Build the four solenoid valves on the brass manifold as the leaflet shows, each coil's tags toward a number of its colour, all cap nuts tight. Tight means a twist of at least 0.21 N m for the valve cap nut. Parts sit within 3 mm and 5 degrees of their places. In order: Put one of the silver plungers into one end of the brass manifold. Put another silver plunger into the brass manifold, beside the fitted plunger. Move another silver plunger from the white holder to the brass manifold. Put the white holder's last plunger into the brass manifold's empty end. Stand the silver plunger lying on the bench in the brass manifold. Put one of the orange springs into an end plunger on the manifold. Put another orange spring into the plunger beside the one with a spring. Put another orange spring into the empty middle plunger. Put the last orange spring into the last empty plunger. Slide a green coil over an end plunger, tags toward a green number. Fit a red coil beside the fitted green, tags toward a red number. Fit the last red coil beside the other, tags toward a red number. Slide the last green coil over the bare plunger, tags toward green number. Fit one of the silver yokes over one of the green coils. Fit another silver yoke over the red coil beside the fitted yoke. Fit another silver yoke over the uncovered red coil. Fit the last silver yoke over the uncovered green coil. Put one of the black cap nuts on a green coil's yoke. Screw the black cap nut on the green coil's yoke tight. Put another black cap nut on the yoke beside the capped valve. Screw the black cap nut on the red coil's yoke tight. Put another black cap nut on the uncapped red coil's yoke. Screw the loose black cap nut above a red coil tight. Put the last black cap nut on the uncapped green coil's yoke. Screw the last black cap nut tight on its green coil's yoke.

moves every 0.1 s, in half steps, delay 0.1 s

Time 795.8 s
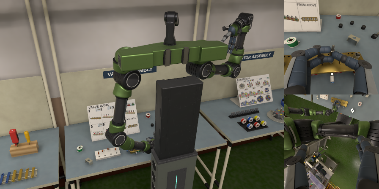C529 R630614611458585467562553558126t500425646i512574647m488574647e653661630 L518806618482543589598504519000t500509629i512490631m488499627e458725526

hold
hold
hold
L497500498504500498500
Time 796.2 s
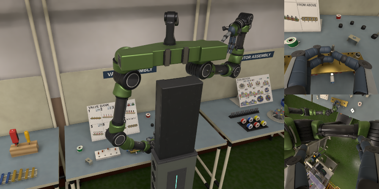C529 R630614611458585467562553558126t500425646i512574647m488574647e653661630 L518806618482543589598504519000t500509629i512490631m488499627e458725525

L498500496505500493500
L498502496506500492500
L498502496505500493500
L497506498503500495500
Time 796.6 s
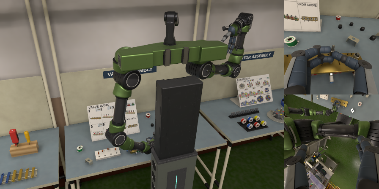C529 R630614611458585467562553558126t500425646i512574647m488574647e653661630 L518806618483541590598500519000t500509629i512490631m488499627e458725526

L497510498
L497514498
L498498499
L496494499
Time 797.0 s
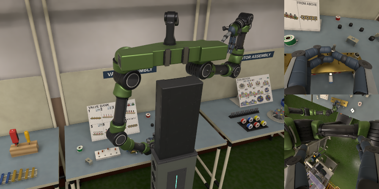C529 R630614610458585467562553558126t500425646i512574647m488574647e653661630 L518807617484540590598498519000t500510629i512491630m488499627e459726526

hold
hold
hold
hold
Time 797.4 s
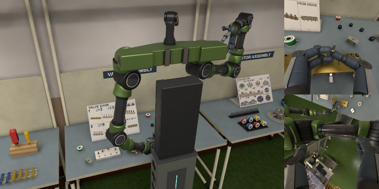C529 R630614611458585467562553558126t500425646i512574647m488574647e653661630 L518806618484540590598498519000t500510629i512491630m488499627e459726526

L498500496500500497500
L498500496499500494500t500495498i500510493m500499500
L497500498500500490500t500497499i500508495m500497502
L497498498500500486500t500498499i500506496
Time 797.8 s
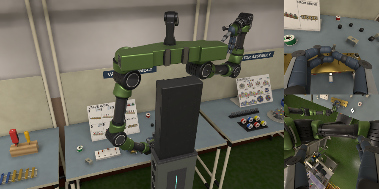C529 R630614611458585467562553558126t500425646i512574647m488574647e653661630 L518806617484541590598496519000t500510629i512491630m488498627e459725526

L498498499502500484500
L498498499500500483500
L501500498501500481500i500506497
L501500498501500481500
